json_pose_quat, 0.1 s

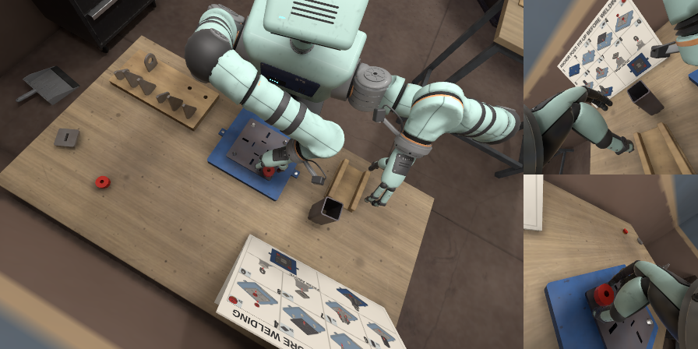R 462 40 64, 0 1 -100, 31 -95 -1, 29, tips 12 10 104, 13 68 105, 5 36 63. L 449 276 182, 0 0 -100, -99 -13 0, 68, tips 13 1 104, 17 -79 105, 3 -80 105. Base. Camera 696 20 690, -32 1 -95, -33 94 12
{"right": {"position": [0.462, 0.040, 0.064], "rotation": [0.003, -0.987, -0.158, -0.001], "gripper": 0.029, "thumb": [0.012, 0.010, 0.104], "index": [0.013, 0.068, 0.105], "middle": [0.005, 0.036, 0.063]}, "left": {"position": [0.449, 0.276, 0.182], "rotation": [0.001, -0.750, 0.661, 0.000], "gripper": 0.068, "thumb": [0.013, 0.001, 0.104], "index": [0.017, -0.079, 0.105], "middle": [0.003, -0.080, 0.105]}, "base": [0.000, 0.000, 0.000]}

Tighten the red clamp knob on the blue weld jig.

{"right": {"rotation": [0.002, -0.972, -0.233, 0.000], "thumb": [0.013, 0.010, 0.104], "index": [0.013, 0.069, 0.105]}, "left": {"rotation": [0.002, -0.751, 0.661, 0.001], "index": [0.017, -0.080, 0.105], "middle": [0.004, -0.080, 0.105]}}
